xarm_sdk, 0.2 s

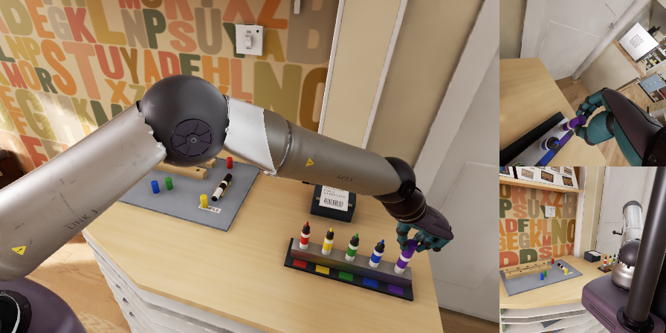R 516 -600 137, 1 -4 -100, 45 -89 4, 14, tips 14 31 124, 24 60 125, 5 59 125, -10 43 56, -22 42 50. Base. Camera 18 -400 643, 76 26 -59, 32 -95 0
arm.set_servo_cartesian([516.5, -599.7, 137.0, 177.7, 0.2, 26.9])
arm.set_gripper_position(122)
arm.move_thumb(14.0, 30.8, 124.2)
arm.move_index(23.6, 59.8, 125.4)
arm.move_middle(5.2, 59.2, 125.4)
arm.move_ring(-9.9, 43.4, 55.5)
arm.move_little(-21.9, 41.6, 50.4)
base.move(0.0, 0.0, 0.0)

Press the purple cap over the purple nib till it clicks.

arm.set_servo_cartesian([517.2, -588.9, 166.6, 177.3, 0.3, 27.9])
arm.set_gripper_position(177)
arm.move_thumb(14.0, 26.8, 124.2)
arm.move_index(23.6, 63.8, 125.4)
arm.move_middle(5.2, 63.2, 125.4)
arm.move_ring(-10.0, 43.6, 55.5)
arm.move_little(-21.3, 41.2, 50.7)
base.move(0.0, -0.2, 0.0)
